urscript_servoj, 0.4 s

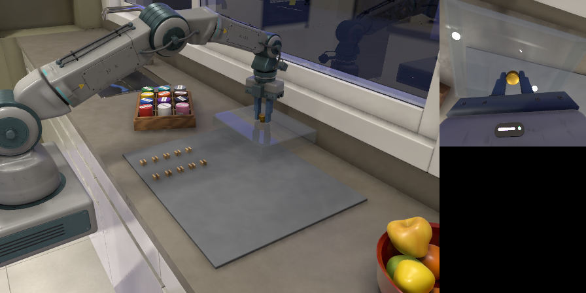R joints 6 61 17 50 -16 70 -9, 750 9 83, 0 0 -100, 29 -96 0, 27. Torso joints 613. Base. Camera 12 -847 563, 49 74 -46, 83 -56 0
servoj([0.1052, 1.0645, 0.2940, 0.8809, -0.2762, 1.2239, -0.1543])
rq_move(192)
set_torso([0.613])
set_base([0.000, 0.000, 0.0000])

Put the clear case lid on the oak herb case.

servoj([0.1037, 1.0384, 0.2958, 0.8618, -0.2702, 1.2664, -0.1590])
rq_move(218)
set_base([0.000, 0.000, -0.0002])
